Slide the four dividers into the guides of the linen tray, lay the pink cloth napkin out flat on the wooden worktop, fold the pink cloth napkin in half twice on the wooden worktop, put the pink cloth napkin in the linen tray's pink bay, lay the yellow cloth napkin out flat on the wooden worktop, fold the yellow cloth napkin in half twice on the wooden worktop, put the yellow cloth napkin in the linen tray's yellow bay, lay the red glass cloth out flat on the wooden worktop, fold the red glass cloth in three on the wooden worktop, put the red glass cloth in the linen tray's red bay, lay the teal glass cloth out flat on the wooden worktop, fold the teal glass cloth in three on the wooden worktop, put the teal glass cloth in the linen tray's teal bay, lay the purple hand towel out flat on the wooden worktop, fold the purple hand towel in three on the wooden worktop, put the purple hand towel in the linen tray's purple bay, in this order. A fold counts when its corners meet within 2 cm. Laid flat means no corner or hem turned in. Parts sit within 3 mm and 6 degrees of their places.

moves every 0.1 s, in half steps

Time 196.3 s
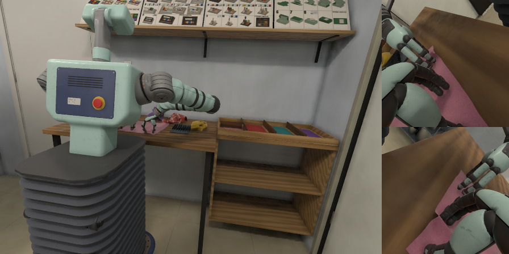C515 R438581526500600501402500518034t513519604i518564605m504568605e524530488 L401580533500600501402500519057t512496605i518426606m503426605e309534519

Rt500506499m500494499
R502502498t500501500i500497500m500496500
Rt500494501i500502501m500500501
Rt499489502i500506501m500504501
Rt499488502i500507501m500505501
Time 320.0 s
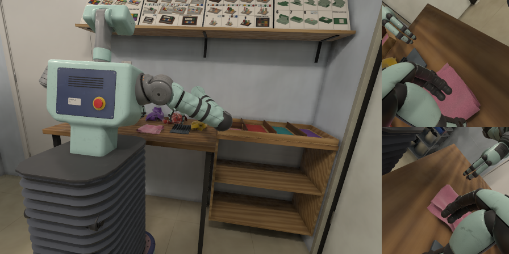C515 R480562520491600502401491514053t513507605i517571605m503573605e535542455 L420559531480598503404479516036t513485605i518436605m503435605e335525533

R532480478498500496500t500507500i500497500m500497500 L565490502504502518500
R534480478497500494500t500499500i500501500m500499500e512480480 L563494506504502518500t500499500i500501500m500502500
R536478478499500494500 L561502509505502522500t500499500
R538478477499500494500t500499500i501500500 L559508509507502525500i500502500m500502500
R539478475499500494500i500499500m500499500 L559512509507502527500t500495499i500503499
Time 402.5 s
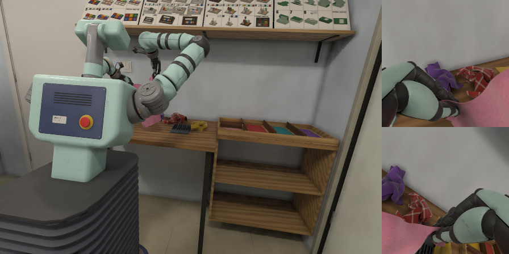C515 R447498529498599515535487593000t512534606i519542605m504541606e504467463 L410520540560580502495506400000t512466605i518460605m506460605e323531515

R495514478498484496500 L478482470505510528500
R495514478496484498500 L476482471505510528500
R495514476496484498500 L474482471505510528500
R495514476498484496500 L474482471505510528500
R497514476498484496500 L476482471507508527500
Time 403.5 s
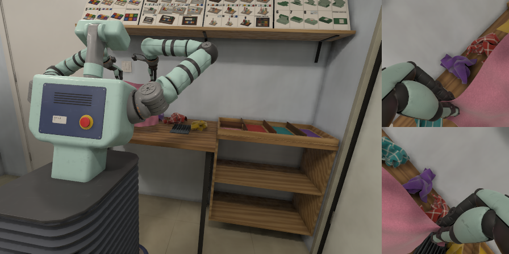C515 R445508517500600509503491600000t512535606i519542605m504542606e513473461 L396512525513599507473510404000t512466605i518460605m506460605e317503510

R496510482498488498500 L483488478504506520500
R496506486498492498500 L488488483503504512500
L493494491501502506500
hold
hold
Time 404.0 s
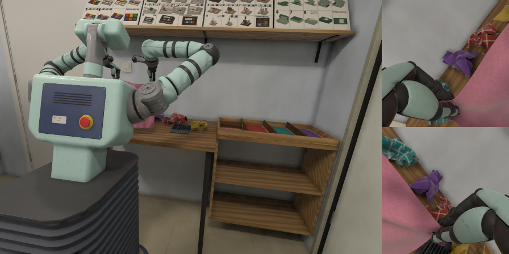C515 R444510515500600508497492600000t512535606i519542605m504542606e514474460 L393511522503600509469509405000t512466605i518460605m506460605e316498509

hold
hold
hold
L502496496
hold
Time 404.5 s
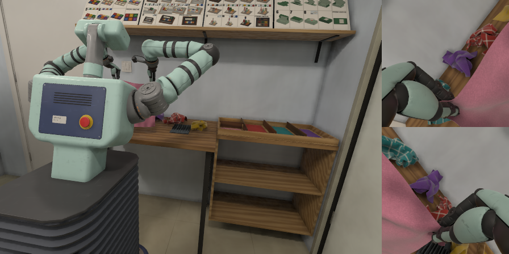C515 R444510515500600508497492600000t512535606i519542605m504542606e514474460 L393510522503600509469509405000t512466605i518460605m506460605e317498509

hold
hold
R500496498 L500496496
R500494496 L500494496
R500494496e501514506 Le505508505
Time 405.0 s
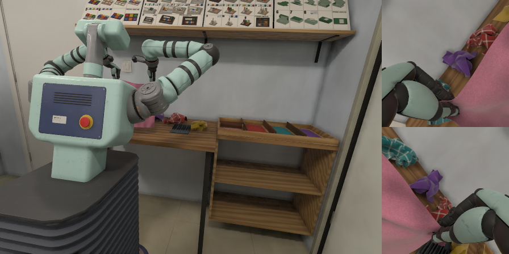C515 R444510515500600508497492600000t512535606i519542605m504542606e514474460 L393510522503600509469509405000t512466605i518460605m506460605e317498508

Re499524508 Le507512507
R500496498e499530508 L500496498e507512507
Re497530508 Le507510505
Re495532511 Le507512505
Re495536513 Le509514505
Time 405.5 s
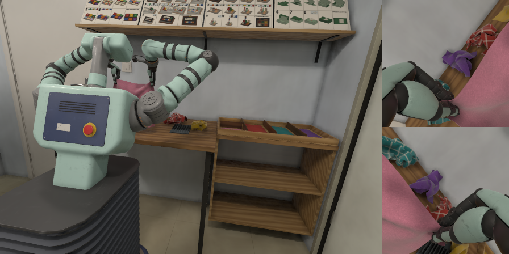C515 R444510515500600508497492600000t512535606i519542605m504542606e514481462 L393510522503600508469509405000t512466605i518460605m506460605e318500510

Re494536515 Le509516507
R498496498e494536515 L500496498e511518507
Re493532513 Le509518505
R500498498e495530513 L500498498e509518505
R500498496e497524510 L500498496e507514505
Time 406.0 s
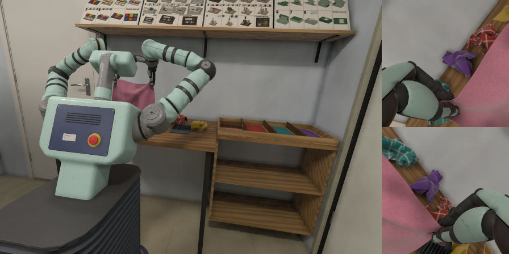C515 R444510515500600508497492600000t512535606i519542605m504542606e512490465 L393510522503600508469509405000t512466605i518460605m506460605e320504511

R500500496e497518510 L500498496e505512505
hold
hold
hold
hold
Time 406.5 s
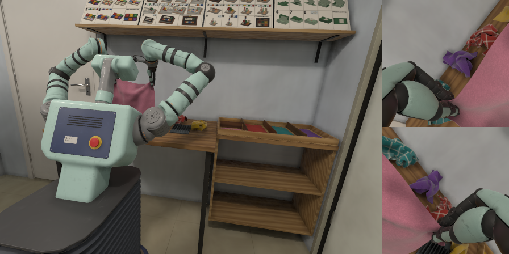C515 R444510514500600508497492600000t512535606i519542605m504542606e512492465 L393510522503600509469509405000t512466605i518460605m506460605e321504511

R500498500
hold
hold
hold
hold
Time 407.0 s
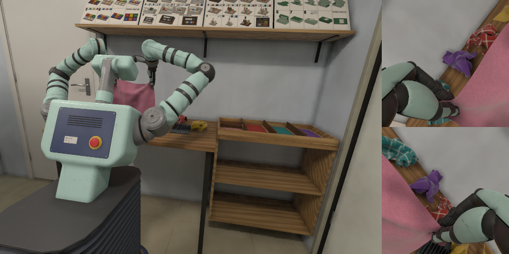C515 R444510515500600508497492600000t512535606i519542605m504542606e512492465 L393510522503600509469509405000t512466605i518460605m506460605e321505511

hold
hold
hold
hold
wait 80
R499504488494498501500e501508510 L499506488494502503500
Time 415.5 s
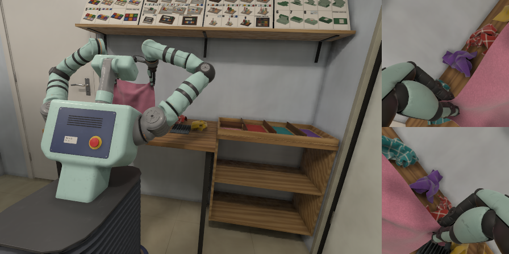C515 R444510514500600507497493600000t512535606i519542605m504542606e512492465 L393511522502600508469508405000t512466605i518460605m506460605e321505511

R498512480486498500500e500510516 L497514478487502506500e491492489
R497518474478498499500e498510520 L495516472479502507500e488484481
R496520468472496499500e497510523 L494518470475502509500e490486485
R497526472470496500500e497514525 L495524472471504510500e497494494
R498530480472498499500e497518527 L496528480473504509500e500506504
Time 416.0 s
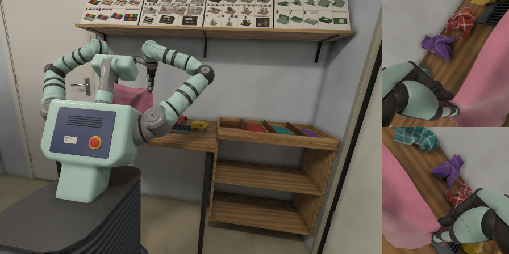C515 R443517507501599484494516599000t512535606i519542605m504542607e512495470 L391517514494599486466485407000t512466605i518460605m506460606e318501507

R502536496482500498500e501520524 L498534498483500506500
R504540514492502499500 L500542514
R505544526498504500500 L501544526498496500500
R508546531500504500500 L502546532500494500500
R506546536498504500500 L502546536498496500500
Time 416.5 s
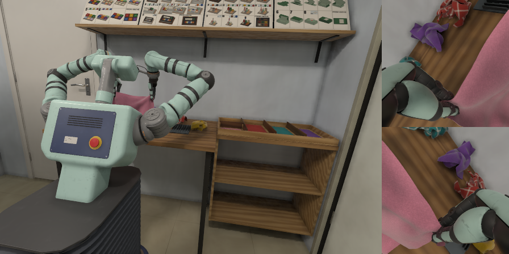C515 R445530513501598478497522597000t512535606i519542605m504542607e513500475 L392530520493598480469479407000t512466605i518460605m506460606e318508511

R505544538496504500500 L503544538496496502500
R505544538494504499500 L505544538494496503500
R506544536494504499500 L507546537492496501500e510546529
R507544537494504501500 L505546538492496501500
R507546539492504501500 L505544538494496503500
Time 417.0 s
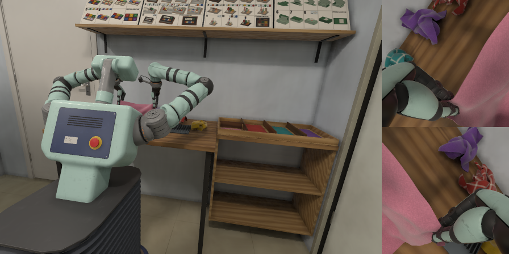C515 R446541523500596472500528596000t512535606i519542605m504542607e513507482 L393542530492596473473472408000t512466605i519460605m506460606e319518517

R507544541492504499500 L507542537494496503500
R505544542494504501500 L507544539494496503500
R507542539492504501500 L505544540492496503500
R511540539490504499500 L505540542490496501500
R509540541488504499500 L507540543488498501500
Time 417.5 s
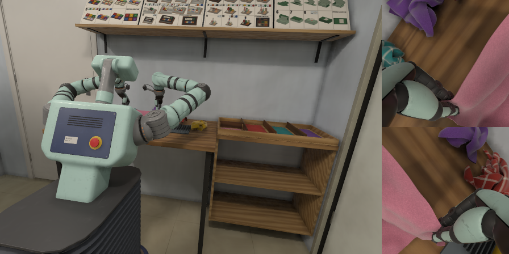C515 R449555536499592462504538592000t512535606i519542605m504542607e511515489 L395556543491593464477463410000t512465605i519460605m506460606e322527522

R505542544486502502500 L507544543484498504500e529544523
R505542546484502502500 L507544543484498504500e533544522
R505542546482502502500 L507544545484498504500e534538518
R507538545484502500500 L505538546484498504500e538532516
R507538545484502500500 L505536546484496504500e542532515
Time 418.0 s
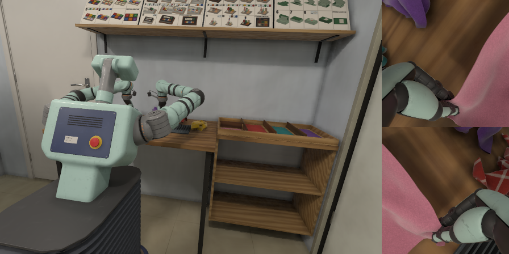C515 R450567549497585447505553584000t512535606i519542605m504542607e505523498 L397568556488585449481447417000t512465605i519460605m506460606e331536527

R508536547484502502500 L506532548484496504500
R508530551486504502500 L506528552484498504500
R508524551486504500500 L508520553486498504500
R508520549486502500500 L508516551488498503500
R507514543490500501500 L505512542492500503500
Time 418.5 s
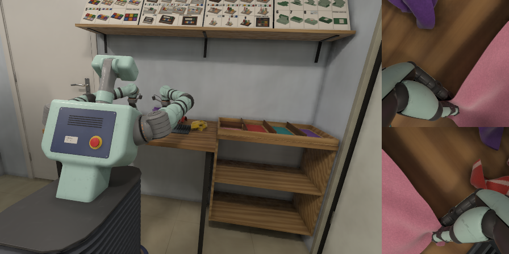C515 R453575563494575434506566575000t512535606i519542606m504542607e492530507 L399575571487576436485435426000t512465605i519460605m506460606e346540530

R506510534494500501500m500489494 L506508532494500501500
R504504516 L504502516
hold
hold
Ri496483492
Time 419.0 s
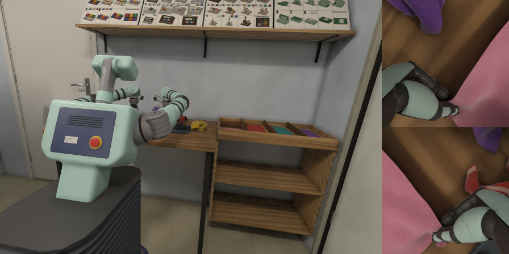C515 R453577566494574433506567574000t512535606i519542606m503542607e485533510 L399576574486574435485433427000t512465605i519460605m506460606e353541530

hold
Ri496484492 Lt503478490
R500496500504502500500t503518493i497490495m501494496 L498496500504500500500t502485494i498509496m498504497
R502496502510502499500t502509497i498495498m501497497 L496496502510500499500t501493497i499502499m498501498
R504494503516500498500t501496499i499504500m501505499 L495496507516498498500t500505499i500491500m498492499
R505494505522500497500t502500499i499500500m500500499 L495494509520498498500t500500499i499497500m499497499
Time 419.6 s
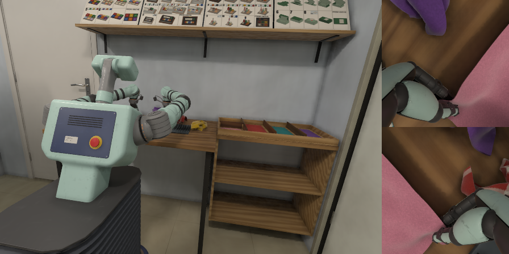C515 R454577567494577437507564577000t511535605i518543606m503543606e488532509 L399577575487578439485437424000t512466605i518458605m504459605e350541530

R505492507524500499500t502495498i499506499m500505498 L495490511524500495500t501505500i499492500m499492500
R507490507526500499500t502497499i499503499m500502499 L495490511526500495500i499496500m500496500
R505484505526500497500t501492499i500508498m500507500 L497486508526500495500t500509500i500492500m500491500
R500480504526500497500t500496500i500504500m500503500 L499482506526500495500t500503500i500498500m500497500
R500478504526500499500t499492501i500508501m500508501 L498478504525500493500t500507500i500494500m500493500
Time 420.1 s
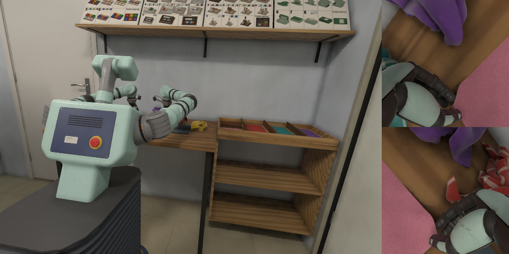C515 R455574571496591459509541591010t513528604i517551604m503550605e497530505 L398574580491591460483459410013t512473604i517448605m503448605e342543530

R500480502526500499500t500496501i500504501m500505500 L500478502525500493500t500503500i500497500m500497500
R500482502520500498500t500491500i500508500m500509500 L500482502520500496500t500508500i500492500m500493500
R500484502514500498500t500491500i500509500m500509500 L500488500514500498500t500509500i500491500m500492500
L500492500
hold
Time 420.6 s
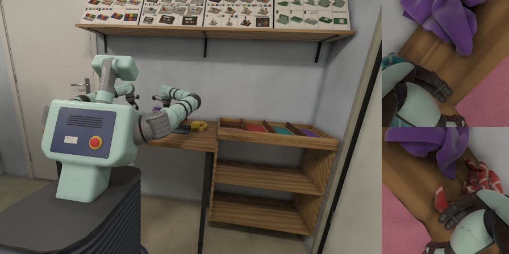C515 R455571573498597474509526596032t513517604i517562605m503562605e501529503 L398571581494597475482475405032t512483604i517438605m503438605e337543529

hold
hold
R496482482506502499500t500498500i500502500m500502500 L500480480506498499500t500502500i500498500m500498500e494504499
R490466465512504499500 L499464462510498497500t500502500m500497500
R484454450516504498500t500495500i500504500m500505500 L500452446516496496500t500505500i500496500m500495500
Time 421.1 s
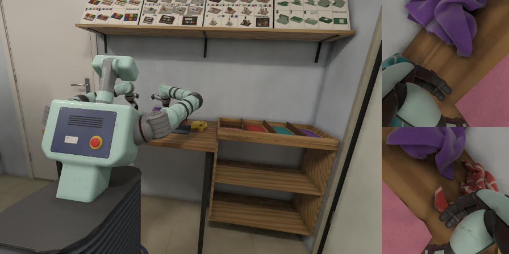C515 R454568570498598478511522597037t512515604i517565605m503564605e504527500 L399568578495598479482479404038t512486604i518435605m503435605e334542528

R479450440518506498500t500497500i500502500m500502500 L500450436520494496500t500503500i500498500m500498500
R478460432518506498500t500495500i500504500m500504500 L500458430516496496500t500505500i500496500m500496500
R479472428514504498500t500498500i500502500m500502500 L499470424512498499500t501502500m500498500
R479484426508502499500t500497500i500503500m500503500 L498486418508498499500t501503500i500497500m500497500
R477494422504500500500 L496498414504498500500
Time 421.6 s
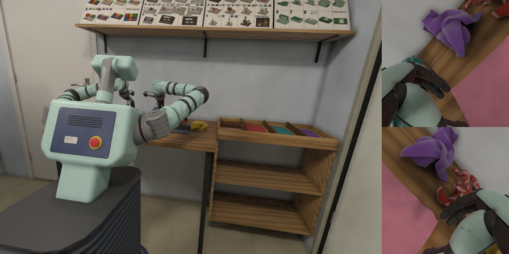C515 R449559552499600494515506599046t512510604i518569605m503569605e510518492 L398559559499600494485494401047t513491604i518431605m503431605e324534524

R476502418502500500500 L498504414502500500500
R478506414502500500500i500501500m500501500 L499506411502500500500t500501500i500499500
R479508412502500500500 L499508409502500500500e493484493
R477510412502500500500t500499500i500501500m500501500 L497508412502500500500m500499500
R478510416502500500500 L496508414502500500500
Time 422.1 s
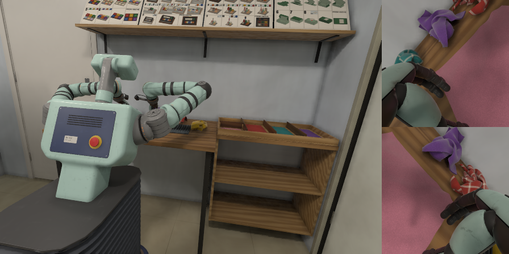C515 R443562529499600498515502599049t512509604i518570605m503571605e512512487 L398562535500600499485499401050t513492604i518429605m503430605e320527521

R479510422502500500500 L496508420502500500500
R482508434502500498500 L498504432502500500500
R486506449 L498502446
R490502471 L498500468
R497498488
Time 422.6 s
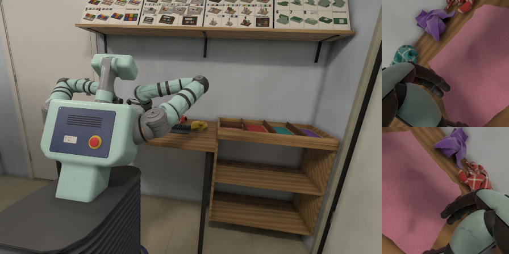C515 R439564514500600500515499599050t512508604i518571605m503571605e508506486 L397564520500600501485501401050t513492604i518429605m503429605e322520520

hold
hold
hold
R500496502 L502496502 B498500500
R503496510 L505498509 B494501500
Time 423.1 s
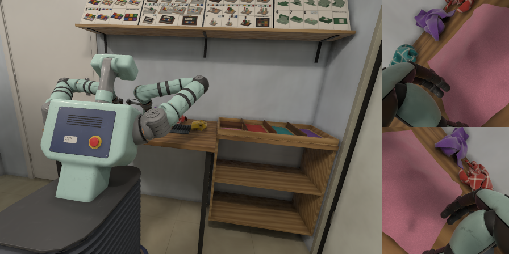C515 R439564514500600500515500599050t512508604i518571605m503571605e508506486 L397564520500600500485500401050t513492604i518429605m503429605e322520519

R506496513e511522505 L506498513 B491502500
R506496515 L506496513 B489503499
R506498517 L506496517 B489503499
R506496515 L506494515 B491502500
R505498509 L505498509 B493502500
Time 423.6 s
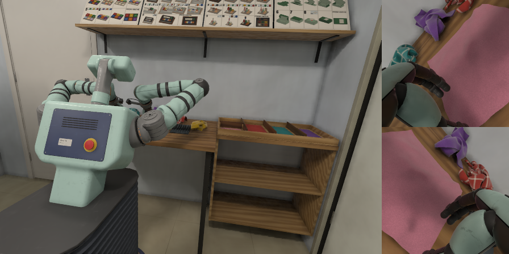C515 R438564513500600500515500599050t512508604i518571605m503571605e508510481 L397563519500600500485500401050t513492604i518429605m503429605e321522516

hold
L500498500
hold
R500498500
hold
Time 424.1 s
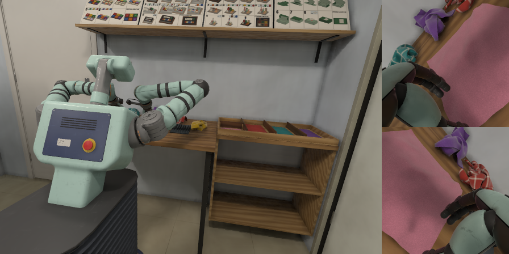C515 R438564514500600500515500599050t512508604i518571605m503571605e508510480 L397564520500600500485500401050t513492604i518429605m503429605e321523515

hold
hold
hold
R502506500 L494506501m500501500
R504516500500502500500t501501500 L488516503500502500500t500498500i500502500m500502500
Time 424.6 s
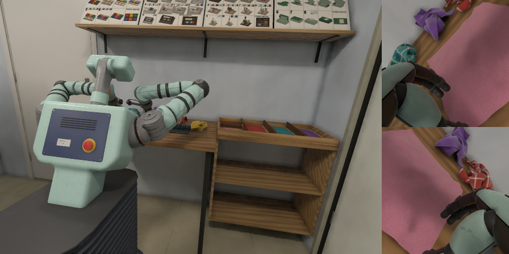C515 R439566514500600500515500599050t512508604i518571605m503571605e508511480 L396565520500600500485500401050t513492604i518429605m503429605e320523515

R504522502t501506500i500496500m500498500 L485526508t500494500i500504500
R504526503500502500500t500502500i500498500 L483532510500502500500t500498500i500502500
R504532503500504500500t500504500i500497500 L483532510500504500500t500496500i500502500m500501500
R502534504t500510499i500493499m500496499 L485532508t500501500i500501500m500502500
R502534502502502500500t500499500i500499500m500498500 L489534505i501500500
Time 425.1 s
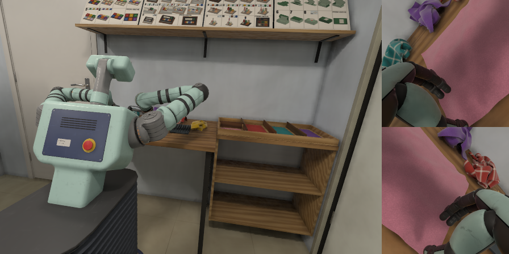C515 R440575515500600500518500598038t513516604i518565605m503567605e508515483 L392574523500600500482500402043t513488605i518433605m503432605e315532515

R504532500t500497500 L493534505t500501500i500499500
R504530500 L496530502
R502524500 L498522498
R500510498 L500512496
hold
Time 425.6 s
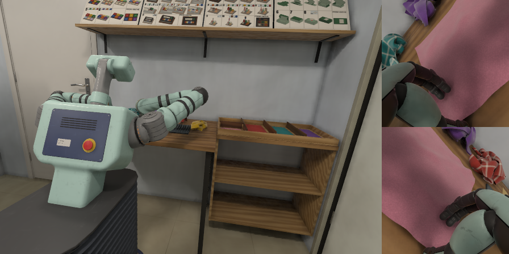C515 R440581516500600500518500598043t513511604i518567605m503567605e508519486 L391581523500600500483500402044t513489605i518432605m503432605e313538515

hold
R500498498
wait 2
L500498500i500501500m500500501
L500498502
hold
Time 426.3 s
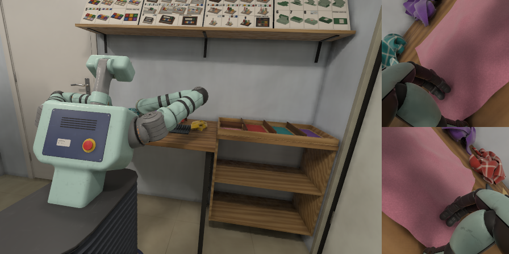C515 R440581515500600500518500598043t513511604i518567605m503567605e508519486 L391581524500600500483500402043t513489605i518432605m503434605e313538515

Lm501498501
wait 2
R500498498 Lm500497500
R500500498
R500500498 L500500498
R500500498
R500502498m500501500 L500500498m499497501
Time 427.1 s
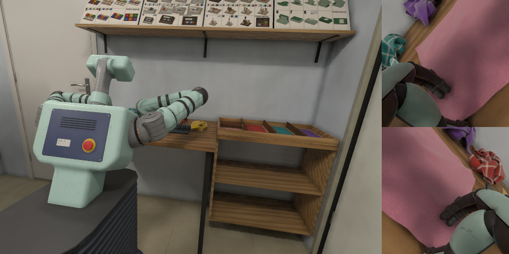C515 R440581515500600501518499598043t513511604i518567605m503567605e508520486 L391581524500600500483500402044t513489605i518433605m504432605e313538515

Li500499500
Rt500504500i500498500m500499500 Lt500498500i500501500m499500500
Rt501513498i500492499m500496499 Lt500489499i500507500m500503500
R500500498t501522496i500486498m500493499 Lt500497500i500502500m500501500
Rt502522495i500485497m500492499 L500502498t500489499i500508499m500504500
R500500500t501510498i500491499m500494500 Lt501488497i500510498m500506499
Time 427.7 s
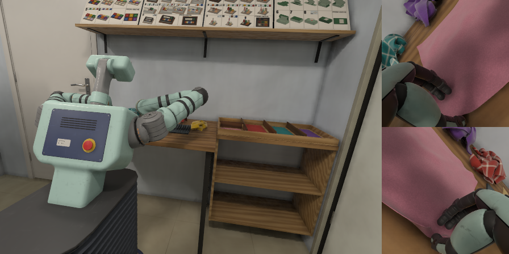C515 R441582515500600500518500598012t514532601i518553603m503560604e508520486 L391581524500600501483501402031t513481604i518438605m503435605e313538515

R500498502t500500501i500497500m500496500 L500500500t500492498i500507499
Rt499496502i500501501 Lt500496499i500504500m500504500
Rt499492502i500505501m500502501 Lt500501501
R500498498t499487503i500509502m500505502 Lt500503501i500500501
Rt499486502i500510501m500505501 Lt500503501
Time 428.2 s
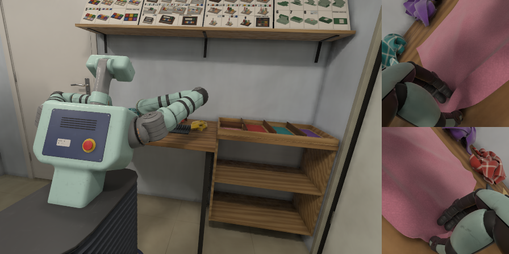C515 R441582516500600500518500598022t513524603i518557605m503560605e509520486 L391581524500600500483500402022t513476603i517443605m503440604e313538515

Rt499487502i500509501m500505501
Rt500493501i500507501m500504501 L500502498t500502501m500500501
Rt500498500i500505501
Rm500503501 L500500498500502502500
R500502500 L502500500m500501500
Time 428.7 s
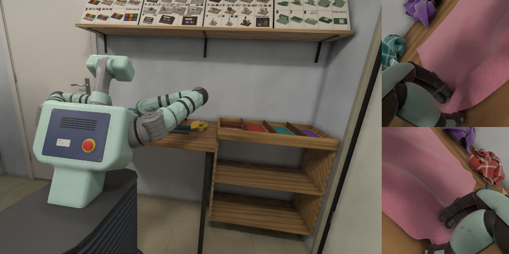C515 R441581516500600501518499598036t513515605i517564605m503563605e509520486 L391581524500600501482501402024t513478604i517443605m503441605e313538515

R500502502 L502502502
R500502504t500503500i500499500m500499500 Li500499500
Rt501512498i500492499m500496499 L500500502t500501500i500498500m500499500
R500500500t502521495i500486497m500493498 Lt500503500i500496500m500498500
Rt502522494i500486496m500493498 L500500500m500497501
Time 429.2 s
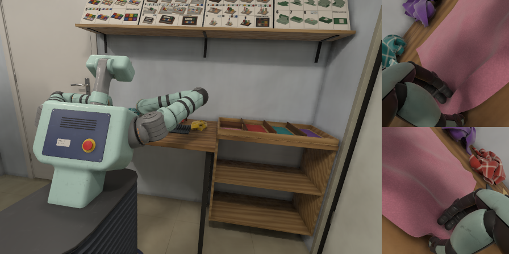C515 R441582517500600500518500598014t514529602i517554604m503558604e509520486 L391581525499600500482500402027t513481604i517442605m503441605e313539515

R500500498t500510498i500493499m500495500 Lt500502500i500496501
Rt499499501i500499501 Lt500502500
R500498498t499494503i500502502 Lm500497501
R500500498 Li501497500
Rt500496502
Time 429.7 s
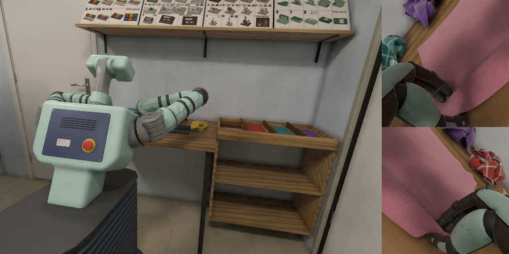C515 R441582516500600501518499598010t513530603i517551604m503555604e509520486 L391581525499600501482501402031t513483604i518439605m503439605e313538515

Rt500497501m500499501
R500502500i500502501 Li500498501
Rt500497501 Li500499501
hold
R500502500 L500502502
R500502502t500497501i500503501m500501501 L500500504t500496500i500503500m500501500
Rt500495501i500505501m500502501 Lt501486497i499510498m500505499
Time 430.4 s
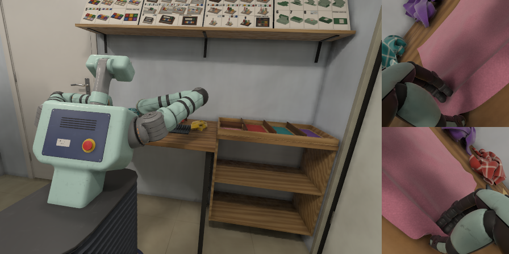C515 R441582517500600501518499598012t513528604i517551605m503554605e509520486 L391581525500600501482501402030t513482604i518440606m504439605e313539515

R500500500t500493501i500507501m500504501 Lt502476493i499516495m500509497
Rt500493501m500505501 Lt502479493i499515495m500509497
Rt500493500i500506500m500505500 L502500498t501491497i500506498m500505499
Rt499494500i500505500m500504500 Lt500502502i500500501m500501501
Rt499494500i501504500m500503500 L500498498t499504503i500499502m500499502
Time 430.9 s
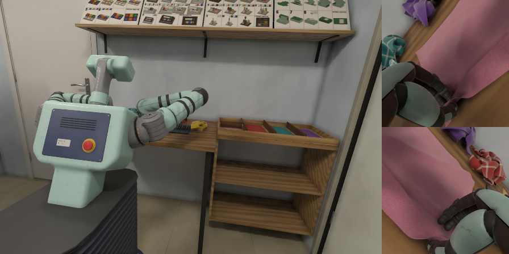C515 R441581517500600500518500598024t513521604i517558605m503558605e509520486 L391582526499600500482500402002t514464600i517451603m504448603e313539516

Ri501503501m500502501 Lt499505502
Rm500502501 L500500498t499504502m500500501
Rt500499500
Rt501508499i500497499m500498499 Lt500503501i501498501
Rt501515497i499493498m500496499 Lm500500501
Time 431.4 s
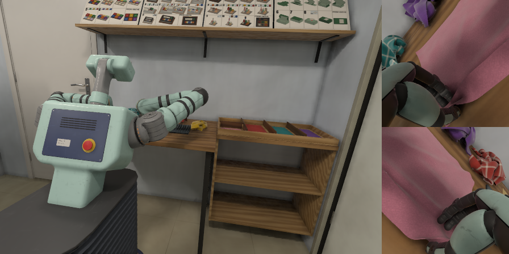C515 R441582517500600501518499598025t513521604i518558605m504559605e509520486 L391582525499600501482501402007t513470603i517452604m504448604e313539516

Rt501517496i499491498m500495499 Lt500503501
Rt501511497
R500500498t500502500i500498500
Rt500497502i500501501
R500500498t499495502i500502501m500500501
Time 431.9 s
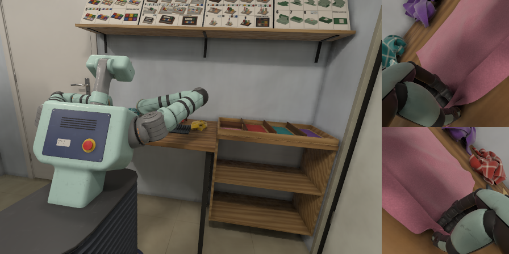C515 R441582517500600500518499598009t513532602i517551604m504555604e509521486 L391581526499600501482501402008t513471604i518451604m504449604e313539515

Rt500496502 L500500498
R500502498t500497501m500499501
Rt500497501i500503501
R500502500
L500502502
R502500502t500497501m500501501 Lt500502501i500498501
Rt500496501i501503501m500502501 L500500500t500504501i500496501m500497501
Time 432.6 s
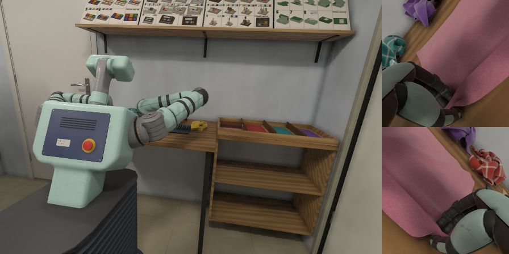C515 R441582518500600500518499598013t514528604i517553605m504554605e509521486 L391581526499600501482500402010t513472604i518450605m504449605e313539515

R500502500t499494501i501504501m500503501 Lt499505501i500494501m500495501
Lt499506500i500493500
Rt499494501i500504501m500503501 Lt499506500i500494500m500495500
R500502498t499494501i500504501m500503501 Lt500505500i500495500
R500500498i500504501m500503501 Lt500505500m500496500
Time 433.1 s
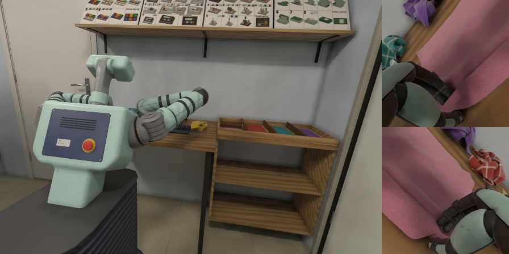C515 R441581518500600500518499598019t513524604i518555605m504556605e509521486 L391581526499600501482500402021t513477604i518444605m504443605e313539515

Rt499495501i500504501 Li500497501m500497501
Rt500496500m500503500 L502500500
R500502502i500503500 L502500502t500496499i500499500m500500501
Rt500504499i500498499m500499499 L500502502t501486497i500506498m500503499
Rt501513497i500493498m500495499 Lt502477494i499512497m500506498
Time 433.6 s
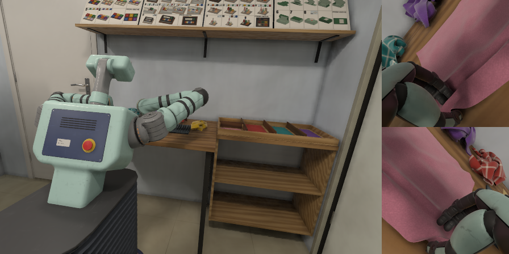C515 R441581518500600500518500598024t512520604i518556605m504557605e509521486 L391582526499600501482501402013t513472603i518446604m504444604e313539516

R500500500t502523493i500487496m500492498 L500500500t503477491i499514495m500507497
Rt503528490i499484495m500491498 Lt502483493i500511496m500506498
Rt502517493i499490496 L502498498t501490497i500507498m500504500
R500498496t501509497i499493498m500497499 L500500496t500495498i500505499m500501501
R500500496t501505499i500496499m500499500 L500500496t500498500i500504500
